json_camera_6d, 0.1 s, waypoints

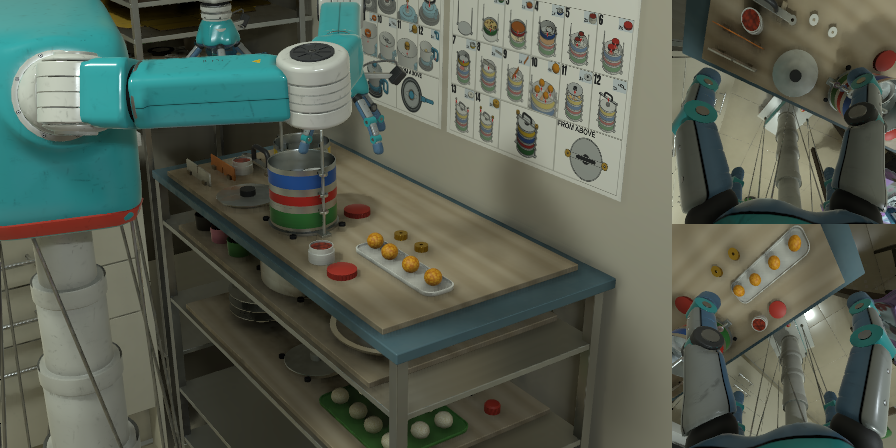R 12 -138 1557, 2 92 40, -76 27 -60, 126, tips 0 -83 117, 83 0 117, 0 83 117, -83 0 117. L -231 -287 1920, 2 92 40, 97 -11 20, 126, tips 0 83 117, 83 0 117, 0 -82 117, -83 0 117. Base. Camera 750, -2 -92 -39
{"right": {"position": [0.012, -0.138, 1.557], "rotation": [0.655, 0.288, -0.699, -0.756, 0.271, -0.596], "gripper": 0.126, "thumb": [0.000, -0.083, 0.117], "index": [0.083, 0.000, 0.117], "middle": [0.000, 0.083, 0.117], "ring": [-0.083, 0.000, 0.117]}, "left": {"position": [-0.231, -0.287, 1.920], "rotation": [-0.225, -0.383, 0.896, 0.974, -0.107, 0.199], "gripper": 0.126, "thumb": [0.000, 0.083, 0.117], "index": [0.083, 0.000, 0.117], "middle": [0.000, -0.082, 0.117], "ring": [-0.083, 0.000, 0.117]}, "base": [0.000, 0.000, 0.000]}

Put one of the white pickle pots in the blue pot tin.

{"right": {"position": [0.012, -0.138, 1.558], "rotation": [0.655, 0.288, -0.699, -0.756, 0.271, -0.596], "gripper": 0.126, "thumb": [0.000, -0.084, 0.116], "index": [0.083, 0.000, 0.117], "middle": [0.000, 0.083, 0.117], "ring": [-0.083, 0.000, 0.117]}, "left": {"position": [-0.230, -0.287, 1.920], "rotation": [-0.232, -0.389, 0.891, 0.972, -0.111, 0.205], "gripper": 0.126, "thumb": [0.000, 0.083, 0.117], "index": [0.084, 0.000, 0.117], "middle": [0.000, -0.084, 0.117], "ring": [-0.083, 0.000, 0.117]}, "base": [-0.001, 0.002, -0.040]}
